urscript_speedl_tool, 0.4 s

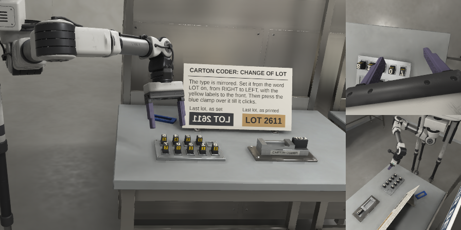R 15 436 1116, 18 89 -42, -90 -2 -43, 86. Base. Camera 571, 2 34 94, 100 -7 0

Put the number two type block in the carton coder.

speedl(in_tool([-0.034, -0.047, -0.009, 0.32, 0.07, -0.61]), a=5)
rq_move(63)
set_base([0.000, 0.000, 0.000])
